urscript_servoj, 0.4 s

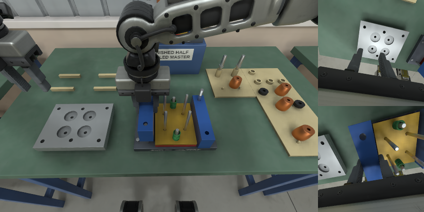R joints 104 9 -103 102 -79 77 90, 356 34 104, 0 0 -100, 2 -100 0, 36. L joints 131 68 -123 118 -75 88 45, 370 300 173, 0 0 -100, 0 -100 0, 39. Torso joints 382. Base. Head 0 52. Camera 115 0 420, 62 0 -79, 0 -100 0
servoj([1.8109, 0.1543, -1.7938, 1.7863, -1.3738, 1.3408, 1.5668]) # right
rq_move(172) # right
servoj([2.2941, 1.1810, -2.1513, 2.0560, -1.3008, 1.5421, 0.7922]) # left
rq_move(164) # left
set_torso([0.382])
set_base([0.000, 0.000, 0.0000])
set_head([0.0011, 0.9067])

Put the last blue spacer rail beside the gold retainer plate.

servoj([1.7608, 0.1441, -1.8410, 1.7868, -1.4363, 1.2942, 1.5825]) # right
rq_move(196) # right
servoj([2.2945, 1.1820, -2.1515, 2.0577, -1.3015, 1.5420, 0.7930]) # left
set_base([0.000, 0.000, -0.0001])
set_head([0.0000, 0.9059])
